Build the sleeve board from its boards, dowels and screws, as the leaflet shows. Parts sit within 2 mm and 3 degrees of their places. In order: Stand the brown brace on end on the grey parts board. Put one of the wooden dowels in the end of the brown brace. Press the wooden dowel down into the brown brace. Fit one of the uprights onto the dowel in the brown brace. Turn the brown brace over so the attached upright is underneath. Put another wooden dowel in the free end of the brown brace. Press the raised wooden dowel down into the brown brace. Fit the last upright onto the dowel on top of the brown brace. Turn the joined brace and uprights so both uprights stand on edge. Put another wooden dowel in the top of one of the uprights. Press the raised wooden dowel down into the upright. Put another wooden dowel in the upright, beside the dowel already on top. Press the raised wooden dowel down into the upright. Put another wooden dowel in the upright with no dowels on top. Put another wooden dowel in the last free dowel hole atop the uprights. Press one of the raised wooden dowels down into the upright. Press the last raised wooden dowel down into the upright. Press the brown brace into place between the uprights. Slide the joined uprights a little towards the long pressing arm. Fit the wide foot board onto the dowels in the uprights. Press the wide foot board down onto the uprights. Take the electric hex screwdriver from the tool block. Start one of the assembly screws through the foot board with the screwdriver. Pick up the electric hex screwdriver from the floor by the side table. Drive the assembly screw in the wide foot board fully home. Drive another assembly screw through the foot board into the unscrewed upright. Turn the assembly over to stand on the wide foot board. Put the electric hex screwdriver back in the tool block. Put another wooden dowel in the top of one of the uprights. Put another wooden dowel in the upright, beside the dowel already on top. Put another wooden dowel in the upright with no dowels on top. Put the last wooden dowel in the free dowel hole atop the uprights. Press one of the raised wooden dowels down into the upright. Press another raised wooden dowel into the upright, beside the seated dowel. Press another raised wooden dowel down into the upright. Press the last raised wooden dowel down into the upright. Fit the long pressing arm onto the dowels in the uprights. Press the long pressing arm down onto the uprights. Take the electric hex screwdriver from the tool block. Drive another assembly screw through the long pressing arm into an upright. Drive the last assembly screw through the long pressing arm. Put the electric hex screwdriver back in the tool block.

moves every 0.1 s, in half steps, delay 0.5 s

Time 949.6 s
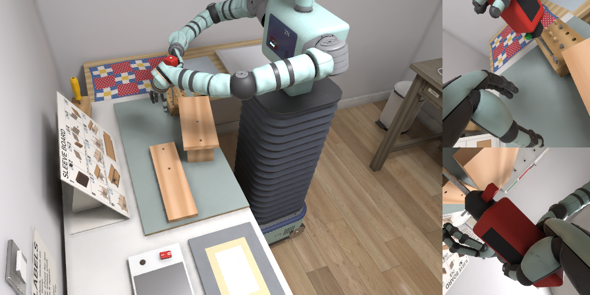C545 R450690544438506422578495438018t511526602i516567609m503546604e497679654 L447714521508599490560487421070t513502604i518419605m504419605e522658474

hold
R503494498
hold
R504494500
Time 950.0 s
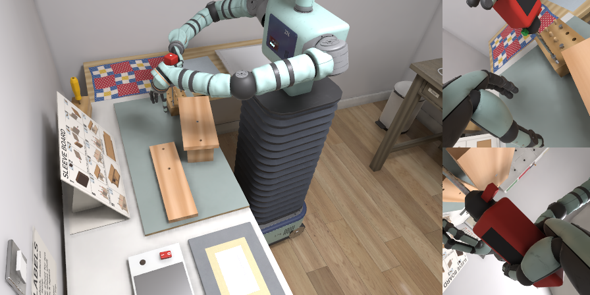C545 R450687544438506422578495438018t511526602i516567609m503546604e497678655 L447714521508599490560487421070t513502604i518419605m504419605e522658474

hold
hold
R502494499
R502492499
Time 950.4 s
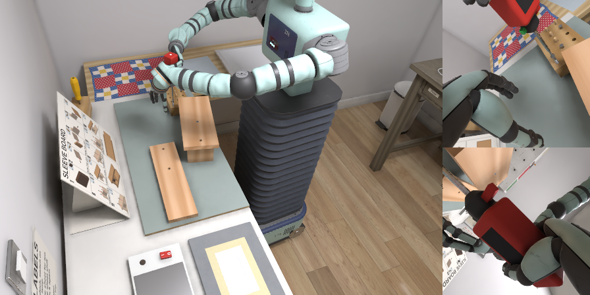C545 R450687543438506421578495438018t511526602i516567609m503546604e496677654 L447714521508599490560487421070t513502604i518419605m504419605e522658474

R503488498
R503484498
R504480500
R504478500
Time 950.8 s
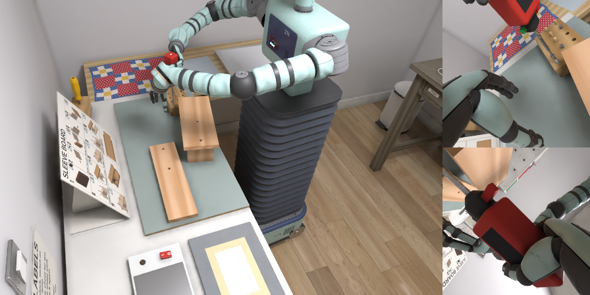C545 R450686544438506421578495438018t511526602i516567609m503546604e496677655 L447714521508599490560487421070t513502604i518419605m504419605e522658474

R503476501
R503474498
R503474498
R504476500
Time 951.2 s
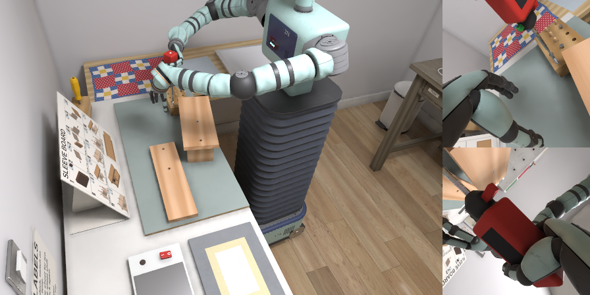C545 R450684543438506421578495438018t511526602i516567609m503546604e496675655 L447714521508599490560487421070t513502604i518419605m504419605e522658474

R503480498
R503482498
R502486499
R502490499
